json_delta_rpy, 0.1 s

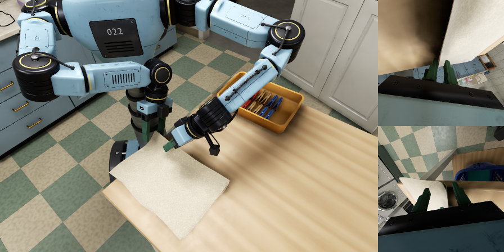R 323 84 891, 39 -19 -90, -64 64 -42, 55. L 377 138 892, -13 -63 -76, 64 -64 42, 16. Camera 831 200 1511, -65 0 -76, 7 100 -5

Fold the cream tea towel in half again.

{"right": {"position": {"x": -5.4, "y": -9.9, "z": 1.5}, "rotation": {"roll": 3.5, "pitch": 1.3, "yaw": -1.2}}, "left": {"position": {"x": -0.5, "y": -0.7, "z": 0.0}}}
